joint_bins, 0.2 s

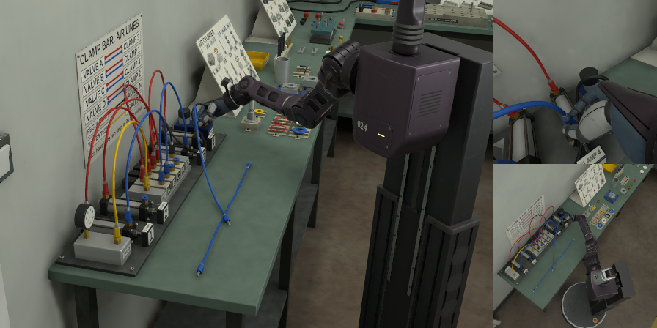R joints -22 39 80 58 68 -56 22, 171 -714 91, 79 13 -60, 0 -98 -22, 6, tips 12 25 105, 14 51 105, 5 37 59, -8 33 53, -18 33 48. Torso joints 771. Base. Camera 1131 990 924, -50 -74 -45, -84 55 3

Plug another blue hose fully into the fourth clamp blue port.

126 127 127 133 125 129 129 41 128 127 127 127 130 128 128 128 128 128 128 129 128 128 128 128 128 128 128
